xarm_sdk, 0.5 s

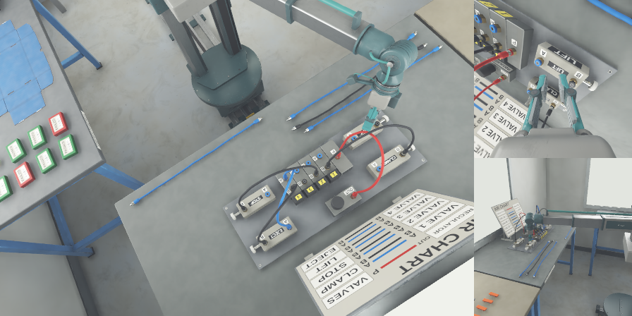R 916 166 91, 22 -35 -91, -40 82 -41, 21. Base. Camera 1158 -243 1066, -36 1 -93, 51 84 -19
arm.set_servo_cartesian([915.8, 166.1, 90.8, -155.9, 2.4, -153.1])
arm.set_gripper_position(184)
base.move(0.0, 0.0, 0.0)

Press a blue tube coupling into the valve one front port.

arm.set_servo_cartesian([876.7, 144.2, 87.7, -154.7, -17.6, -138.6])
base.move(0.1, 0.0, 0.0)
